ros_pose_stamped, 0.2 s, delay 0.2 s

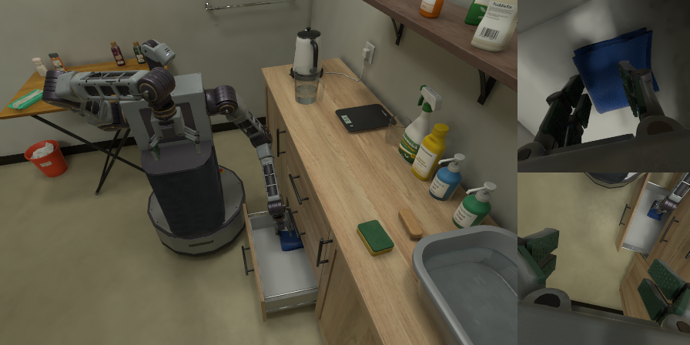R 501 78 996, 0 0 -100, 0 100 0, 112. L 320 469 178, 2 19 -98, 11 98 19, 50. Camera 1247 231 1578, -71 9 -69, 18 98 -6
right_pose: {position: {x: 0.5014, y: 0.0775, z: 0.9959}, orientation: {x: 0.000, y: -1.000, z: 0.001, w: 0.001}}
right_gripper: {position: 0.1119}
left_pose: {position: {x: 0.3196, y: 0.4685, z: 0.1783}, orientation: {x: 0.055, y: 0.994, z: 0.096, w: 0.007}}
left_gripper: {position: 0.0503}

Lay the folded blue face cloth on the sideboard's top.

right_pose: {position: {x: 0.5013, y: 0.0774, z: 0.9960}, orientation: {x: 0.000, y: -1.000, z: 0.001, w: 0.001}}
left_pose: {position: {x: 0.3293, y: 0.4611, z: 0.1593}, orientation: {x: 0.054, y: 0.995, z: 0.084, w: 0.008}}
